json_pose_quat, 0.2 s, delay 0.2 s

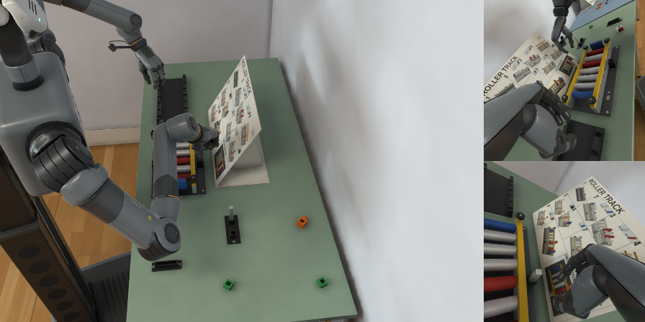R 476 36 908, 0 0 -100, 85 52 0, 11, tips 16 28 123, 25 66 125, 6 44 75, -13 40 66. L 410 419 953, 1 0 -100, -49 87 -1, 24, tips 17 -27 123, 25 -67 125, 6 -67 125, -13 -40 67. Base. Camera 168 -945 1932, 29 63 -72, 91 -41 1
{"right": {"position": [0.476, 0.036, 0.908], "rotation": [0.001, -0.488, -0.873, 0.001], "gripper": 0.011, "thumb": [0.016, 0.028, 0.123], "index": [0.025, 0.066, 0.125], "middle": [0.006, 0.044, 0.075], "ring": [-0.013, 0.040, 0.066]}, "left": {"position": [0.410, 0.419, 0.953], "rotation": [0.003, -0.254, 0.967, -0.003], "gripper": 0.024, "thumb": [0.017, -0.027, 0.123], "index": [0.025, -0.067, 0.125], "middle": [0.006, -0.067, 0.125], "ring": [-0.013, -0.040, 0.067]}, "base": [0.000, 0.000, 0.000]}

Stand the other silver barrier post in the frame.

{"right": {"position": [0.478, -0.083, 0.913], "rotation": [-0.002, -0.737, -0.676, 0.003], "thumb": [0.016, 0.027, 0.123], "middle": [0.006, 0.044, 0.074]}, "left": {"position": [0.410, 0.418, 0.954], "thumb": [0.017, -0.026, 0.123]}}
